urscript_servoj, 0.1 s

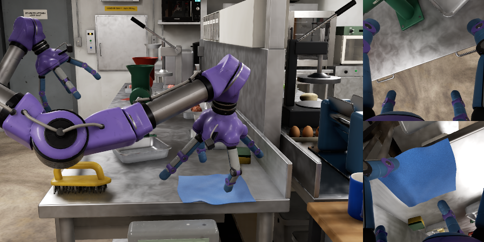R joints 39 38 66 96 -132 -34, 655 -531 955, 14 26 -95, 28 91 29, 111, tips 0 -72 179, 146 0 157, 0 59 179, -146 0 158. L joints 30 -11 116 72 -158 143, 629 153 1092, 47 -23 -85, -37 -93 5, 195, tips 0 110 179, 110 0 179, 0 -110 179, -110 0 179. Camera -88 -1166 1308, 68 70 -22, 71 -70 0
servoj([0.6759, 0.6565, 1.1590, 1.6756, -2.3027, -0.5904]) # right
rq_move(110) # right
set_thumb([0.000, -0.072, 0.179]) # right
set_index([0.146, 0.000, 0.157]) # right
set_middle([0.000, 0.059, 0.179]) # right
set_ring([-0.146, 0.000, 0.158]) # right
servoj([0.5161, -0.1889, 2.0166, 1.2546, -2.7614, 2.4968]) # left
rq_move(0) # left
set_thumb([0.000, 0.110, 0.179]) # left
set_index([0.110, 0.000, 0.179]) # left
set_middle([0.000, -0.110, 0.179]) # left
set_ring([-0.110, 0.000, 0.179]) # left

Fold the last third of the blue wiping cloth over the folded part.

servoj([0.6283, 0.7144, 1.1760, 1.7374, -2.2173, -0.5726]) # right
rq_move(137) # right
set_thumb([0.000, -0.061, 0.179]) # right
set_middle([0.000, 0.047, 0.179]) # right
set_ring([-0.146, 0.000, 0.157]) # right
servoj([0.5164, -0.1898, 2.0162, 1.2526, -2.7626, 2.4965]) # left
